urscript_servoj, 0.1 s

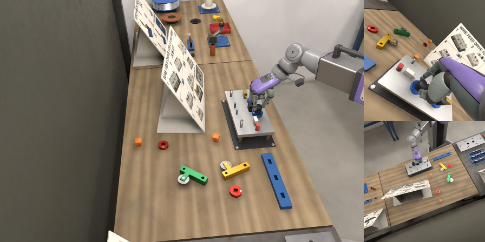R joints 68 86 101 34 -69 -68, 384 -537 113, 1 0 -100, 99 -13 1, 4, tips 9 30 122, 21 63 123, 6 34 81, -8 30 75, -18 32 65. Torso joints 708. Base. Camera 815 267 834, -12 -74 -67, -98 21 -5
servoj([1.1805, 1.4945, 0.101, 0.6008, -1.1998, -1.1899])
rq_move(244)
set_thumb([0.009, 0.030, 0.122])
set_index([0.021, 0.063, 0.123])
set_middle([0.006, 0.034, 0.081])
set_ring([-0.008, 0.030, 0.075])
set_little([-0.018, 0.032, 0.065])
set_torso([0.708])
set_base([0.000, 0.000, 0.0000])

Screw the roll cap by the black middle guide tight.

servoj([1.1807, 1.4946, 0.101, 0.6000, -1.1997, -1.1891])
rq_move(255)
set_thumb([0.018, 0.042, 0.118])
set_index([0.017, 0.053, 0.120])
